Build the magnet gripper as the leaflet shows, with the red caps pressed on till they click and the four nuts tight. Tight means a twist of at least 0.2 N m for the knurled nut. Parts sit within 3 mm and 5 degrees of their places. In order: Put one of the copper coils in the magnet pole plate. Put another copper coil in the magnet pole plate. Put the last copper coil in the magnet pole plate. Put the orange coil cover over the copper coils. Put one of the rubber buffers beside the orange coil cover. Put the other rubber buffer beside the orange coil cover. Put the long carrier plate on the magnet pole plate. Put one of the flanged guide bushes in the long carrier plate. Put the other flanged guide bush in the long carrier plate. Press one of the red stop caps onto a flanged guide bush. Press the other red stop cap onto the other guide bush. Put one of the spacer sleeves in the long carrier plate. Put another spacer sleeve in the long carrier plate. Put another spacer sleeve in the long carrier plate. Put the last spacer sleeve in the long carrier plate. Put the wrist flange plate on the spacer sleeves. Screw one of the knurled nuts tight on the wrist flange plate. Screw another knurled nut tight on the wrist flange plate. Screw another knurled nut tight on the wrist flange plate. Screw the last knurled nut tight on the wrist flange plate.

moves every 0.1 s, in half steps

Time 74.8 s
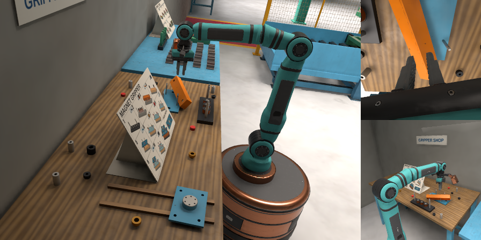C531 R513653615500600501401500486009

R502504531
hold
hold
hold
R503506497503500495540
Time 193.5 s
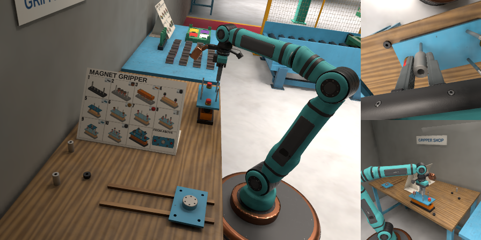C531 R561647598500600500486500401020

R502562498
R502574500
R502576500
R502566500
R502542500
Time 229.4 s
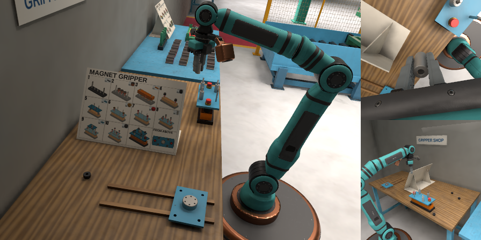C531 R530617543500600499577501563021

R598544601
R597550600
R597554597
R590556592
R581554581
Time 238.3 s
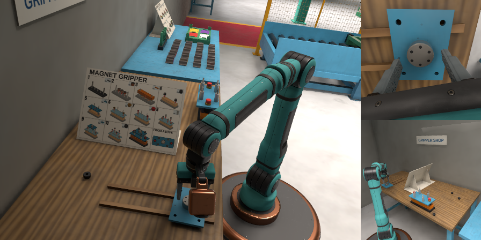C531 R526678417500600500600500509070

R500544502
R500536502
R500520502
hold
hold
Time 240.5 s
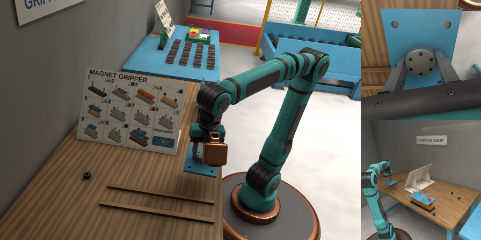C531 R536660452500600500600500510049

R535444636
R535452640
R535458642502498500500
R534462642
R534466642
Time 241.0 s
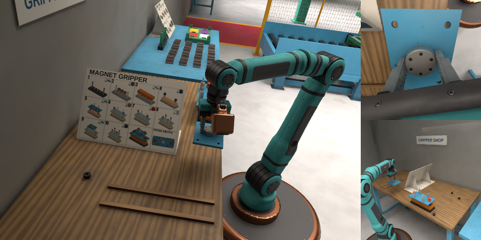C531 R542651480500600500599500511049

R533468642
R533470642502498500500
R533470644
R533472642
R532470641
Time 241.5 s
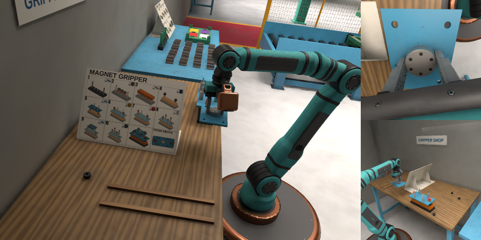C531 R549646509500600499599501512049

R532470639
R532470637502498498500
R533472633
R535474629
R536476626504500501500
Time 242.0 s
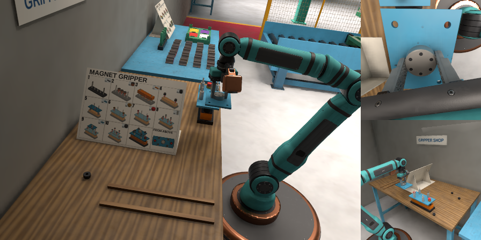C531 R555641536500600499599500513049

R540478624
R544480623
R551484620502498498500
R557488617
R561492615
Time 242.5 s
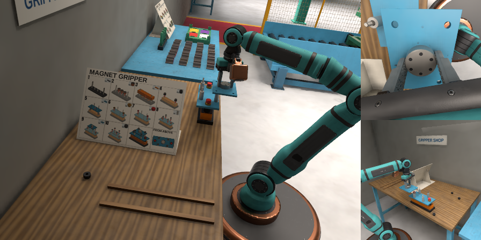C531 R565639560500600499599500514049

R569498613
R573500610
R572504599
R564504586
R548502562
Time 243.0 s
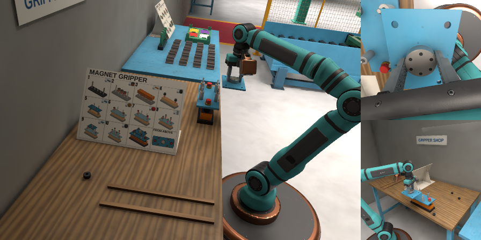C531 R578640580500600499599500514049

R529500537502500500500
hold
hold
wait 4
R500496500
hold
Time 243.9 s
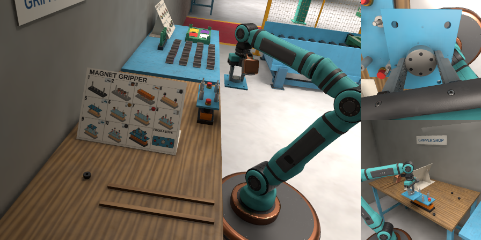C531 R580640583500600500599500514049

hold
hold
R477488503
R449480507
R409480511
R383488511
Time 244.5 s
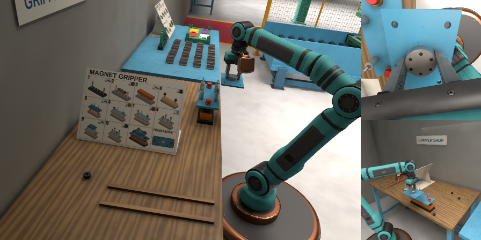C531 R574638584500600500599500514049

R376502508500498500500
R382516505
R411524501
R443526500
R474518500
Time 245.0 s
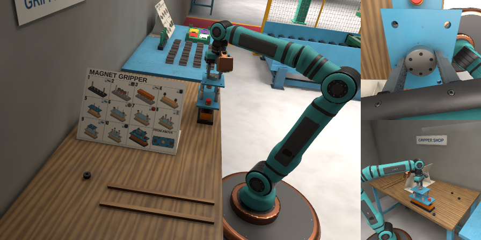C531 R552641585501600500599499515049

hold
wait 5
R502494498
hold
hold
R504498499
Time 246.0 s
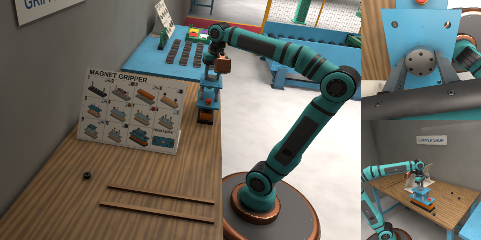C531 R551643585500600500599500515049

R504504499
R504508499
R502510498
R502510498
R502510500
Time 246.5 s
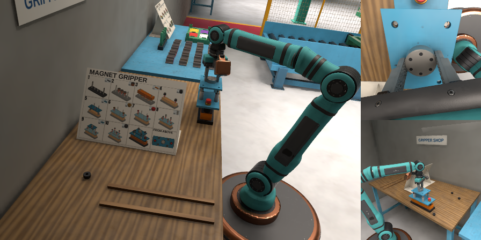C531 R551645585500600500599500515049

R502510500
R502512498
R502510498
R502510498
R502510500
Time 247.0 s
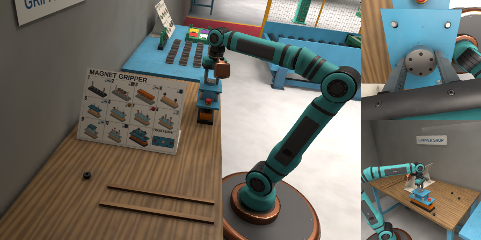C531 R551649585500600500599500515049

R502510500
R502510500
R502510498
R502508498
R502504498
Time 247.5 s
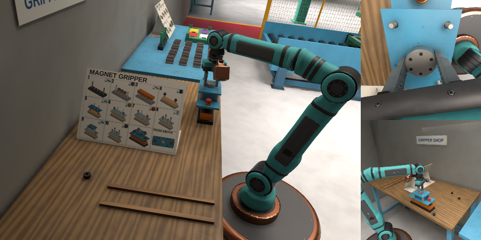C531 R551651585500600501599500515049

hold
hold
R502502500500500500514
R502502500500500500512
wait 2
R502488498
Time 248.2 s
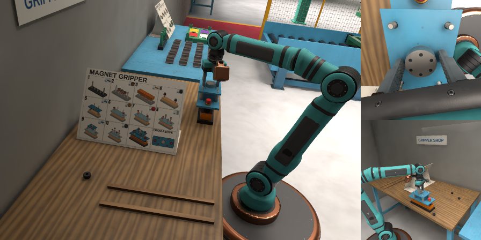C531 R551652585500600500599500515061

R502468498
R499454504
R491452517
R476458539500498500500
R456462566
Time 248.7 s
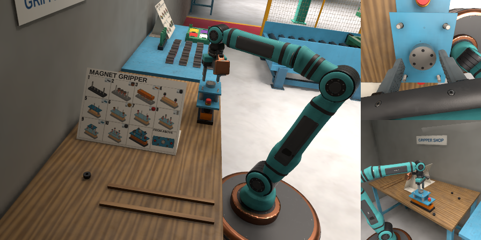C531 R549645587500600501599500515061

R438468590500498500500
R421476603500498500500
R412490605
R406506602500496500500
R403524598
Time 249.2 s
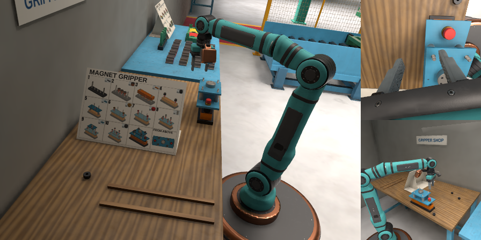C531 R534641607501600500599499517061

R399540590
R399550586
R398556581
R400560580
R399560577
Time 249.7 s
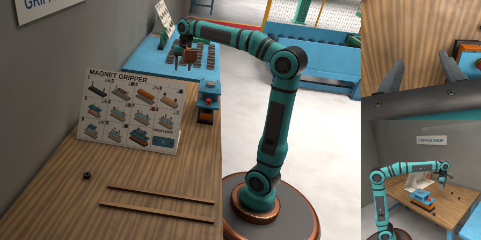C531 R513651625501600500598499518061

R399560577
R399558577502498502500
R399560577
R399560577
R403558572
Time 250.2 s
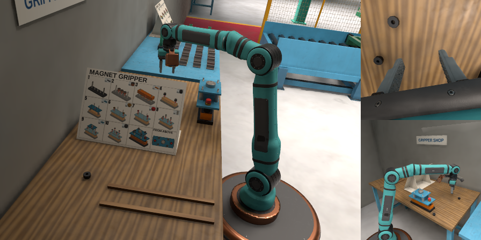C531 R492664641500600500598500519061

R412552565
R432546548
R458540531
R479534514
hold
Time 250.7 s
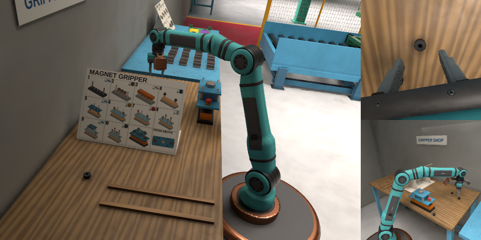C531 R478674651500600500598500519061

hold
hold
hold
R504518503500500500484
R503538505
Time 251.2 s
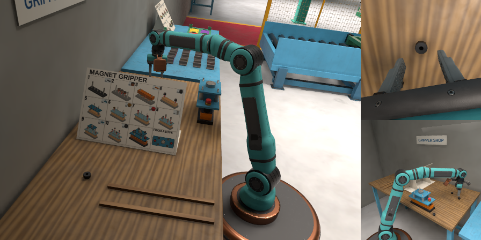C531 R478676651500600500598500519047

R503556507
R501558504
R502550500
R502540498
R502524498
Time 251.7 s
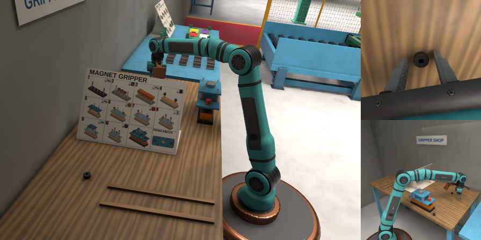C531 R478688652500600500598500519045

R502510498
hold
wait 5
R501494496
hold
hold
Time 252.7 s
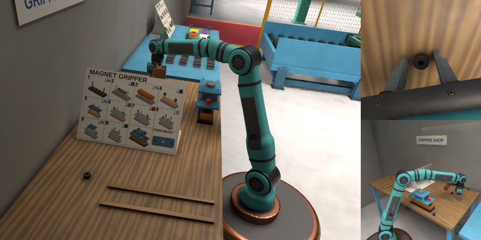C531 R478688652500600500598500519045

R502496498
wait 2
R502498498500500500460
R502498498500500500460
R502498498500500500463
hold
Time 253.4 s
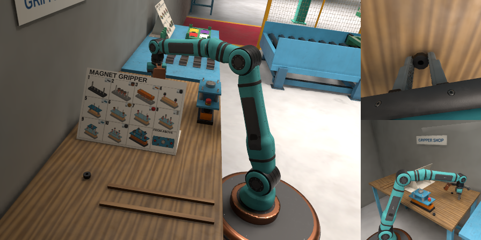C531 R478688652500600500598500519026

R502488498
R505476495
R517460487
R534452472
R555442455
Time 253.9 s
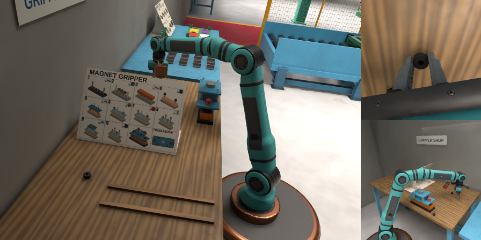C531 R481683650500600500598500519025

R575436439
R589428429500502500500
R596426425
R596424424
R595424424
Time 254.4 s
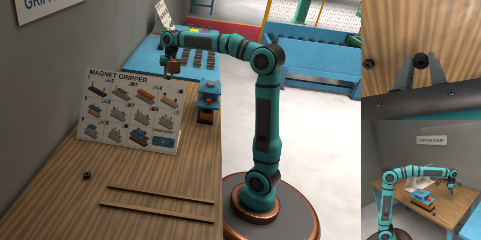C531 R499669636500600500598500518025

R595424424
R595424424
R595424422
R595424422
R595424422
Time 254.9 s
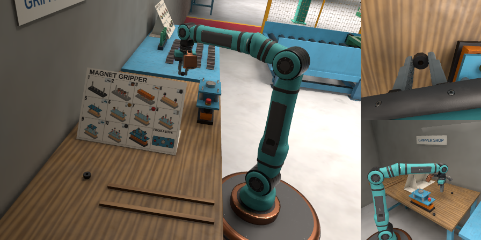C531 R518654620500600500598500518025

R595424424
R595424424
R595426422
R590430427
R581438435
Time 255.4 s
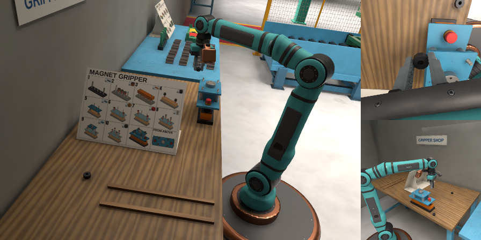C531 R536639605500600500598500518025

R562460450
R538488468
R521508484
R509510494500498500500
hold
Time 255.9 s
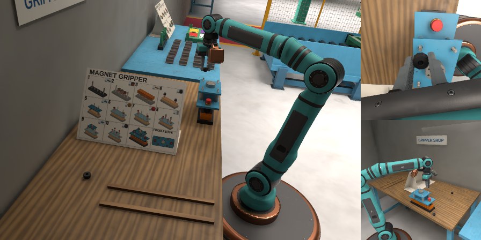C531 R543638600500600500598500518025

hold
hold
R500522498
R500544498
R500556498
R500550498
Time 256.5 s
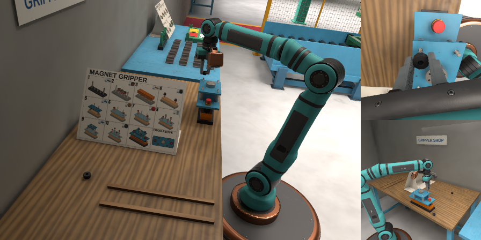C531 R543643600500600500598500519025

R500538498
R502532498
R502520498
hold
hold
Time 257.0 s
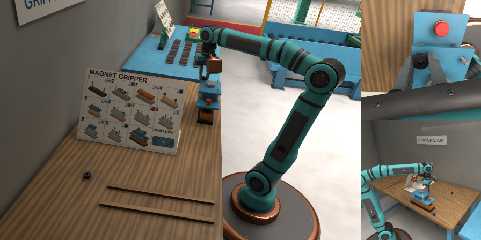C531 R543650600500600500598500519025

hold
R502500498500546500500
R502500498500592500500
R502500498500630500500
R502500500500640502500
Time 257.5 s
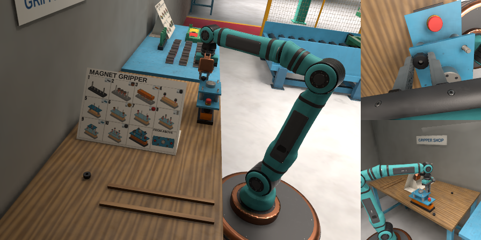C531 R542650600501600500598500480025

R502500500500644502500
R502500499501644502500
R502500499501644502500
R503500500501644501500
R503500499502646501500
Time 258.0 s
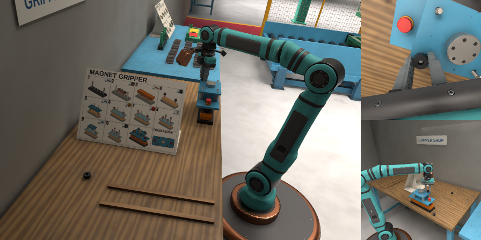C531 R542650600500600500535500406025

R503500499502646501500
R502500498502646500500
R504500498502644500500
R504500499500644500500
R504500498500644500500
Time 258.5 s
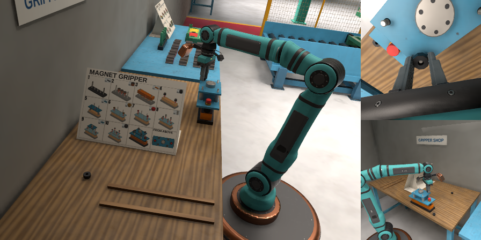C531 R542650600500600500438500422025

R503500498500644500500
R503500497501644498500
R503500499501644498500
R502500499500646500500
R502500498500646500500
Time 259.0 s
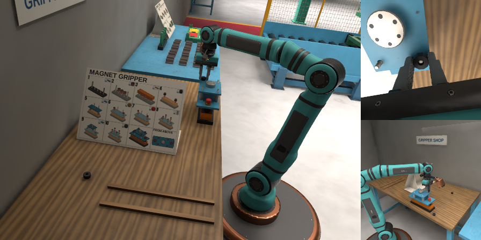C531 R542650600500600500401500512025

R502500498500646500500
R501500497500644500500
R502500499500644500500
R501500499500644500500
R501500498500644500500
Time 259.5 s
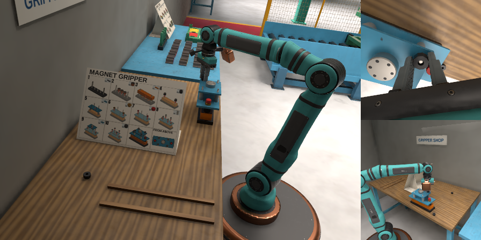C531 R543650600500600501459499591025

R503500499500644500500
R502500498498638502500
R502500498498600502500
hold
hold
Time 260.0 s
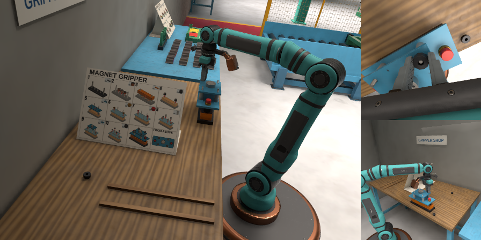C531 R543650600500600500540500592025

hold
R502500499500502500500
hold
hold
hold
R502500499500454500514
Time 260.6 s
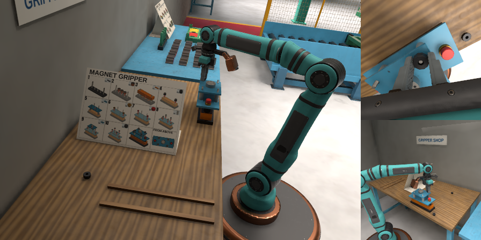C531 R543650600500600500541500591025

R502500499500410500511
R502498499500372500500
R504496499500360500500
R502496498502356500500
R502496498502356500500
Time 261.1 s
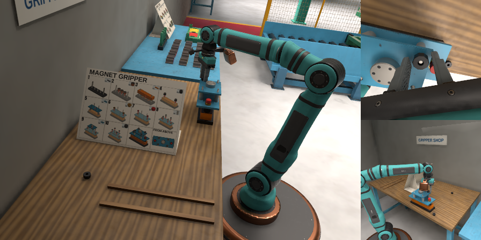C531 R543650600500600500455500589036

R501498498502356501500
R503498499500358500500
R501498499500358500500
R502496499500358500500
R502496499503356501500
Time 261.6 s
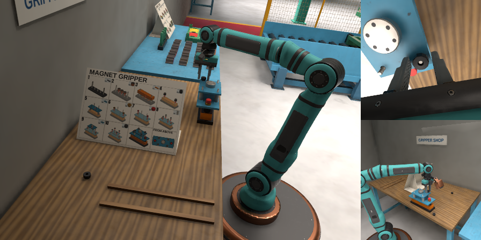C531 R542650600500600500400501509036

R504496499502356502500
R504498498502356502500
R502498498500358500500
R503498499500358500500
R501496498500358500500
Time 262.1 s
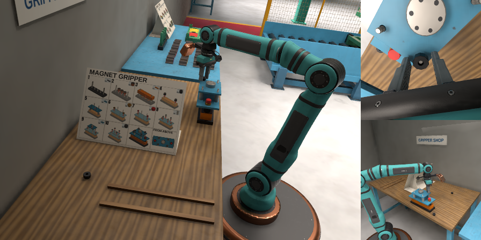C531 R542650600500600501441501419036

R501496499500356500500
R502496499500356500500
R502498499500356500500
R502498500498358500500
R502498498498358500500
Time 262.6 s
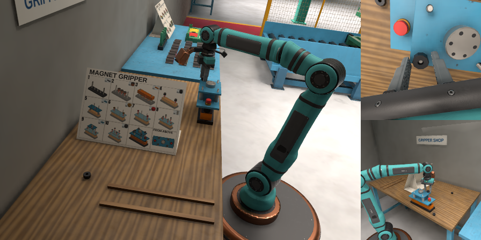C531 R542650600500600501538501408036

R502498499498358499500
R503498499500356500500
R503496500500356500500
R502496499500356500500
R502496499499358498500
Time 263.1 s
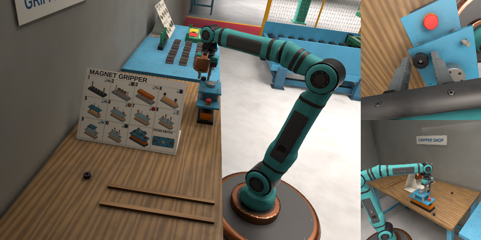C531 R543650600499600500599501485036

R502498499499358498500
R502498500500366498500
R502498498500402500500
hold
hold
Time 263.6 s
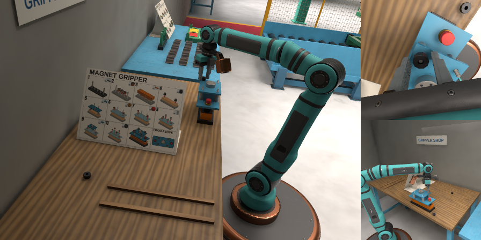C531 R543650600500600500584501555036

R503498499501496498500
hold
hold
hold
R501498498502546501463
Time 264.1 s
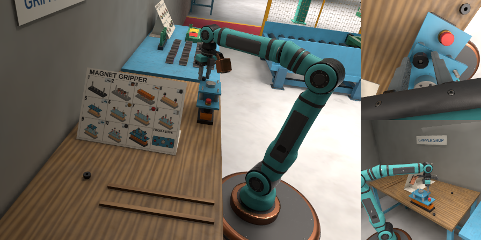C531 R543650600500600500584500555036

R501498498502592501500
R501498498499628502500
R503498499499640502500
R502498498500642502500
R502498498500644502500
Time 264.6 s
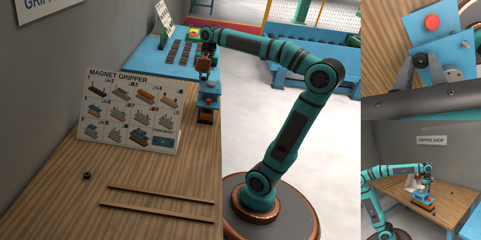C531 R543650600500600500595500469026

R502498500500644502500
R502498499501644502500
R502498499501644502500
R501498499501642501500
R503498499502642501500
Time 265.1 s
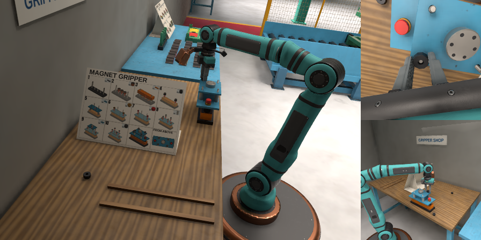C531 R542650600500600500523500403026

R503498499502642501500
R502498498502644502500
R502498498502644500500
R502498499502644499500
R502498499500642500500
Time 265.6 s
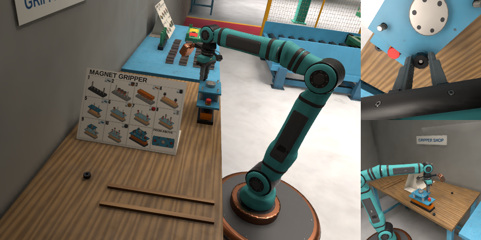C531 R542650600500600500429500430026

R503498497501642502500
R503498497502642501500
R503498499500644500500
R502498499500644500500
R502498498500644500500
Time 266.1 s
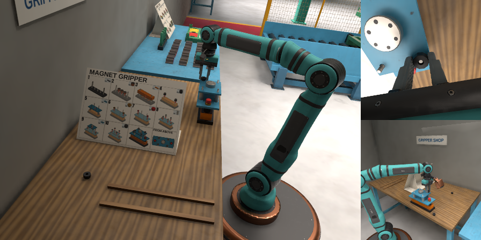C531 R543650600499600500403499524026

R502498498500642500500
R501498497500642500500
R502498499500644500500
R501498499500644500500
R501498498499644502500
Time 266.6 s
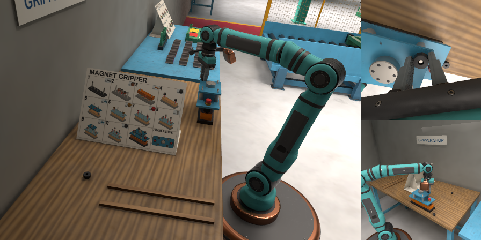C531 R543650600500600501470499595026

R503498499499642502500
R502498498500636502500
R502498498500598500500
R502498498500554500500
hold
